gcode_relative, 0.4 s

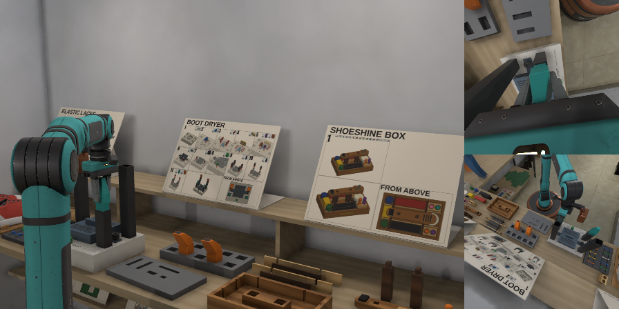R 639 190 1011, 0 0 -100, -94 33 0, 33. Camera -790 -626 1461, 95 25 -19, 26 -97 0

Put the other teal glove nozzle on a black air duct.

G91 G1 X0.1 Y0.0 Z-4.9 A0.0 B0.0 C0.0 S23.2
